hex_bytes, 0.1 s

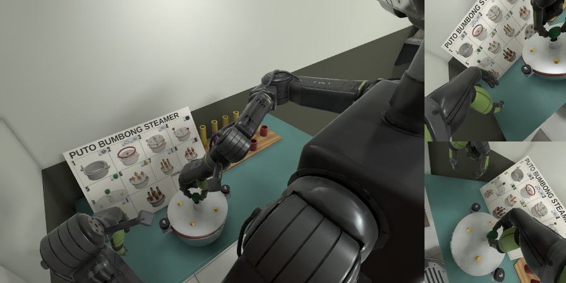R -76 502 387, 0 100 0, -97 0 26, 9, tips 14 31 124, 15 65 125, 7 45 62, -10 43 56, -22 42 50. L -246 498 260, 0 100 0, 35 0 -94, 41, tips 15 -19 124, 23 -75 125, 6 -75 125, -10 -40 66, -22 -39 60. Base. Camera 1470, -4 62 78, 100 6 0

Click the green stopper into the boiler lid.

800800800800800800FFF800800800800800800800800800800800800800800800800800800800800800933800800800800800800800800800800800800800800800800800800
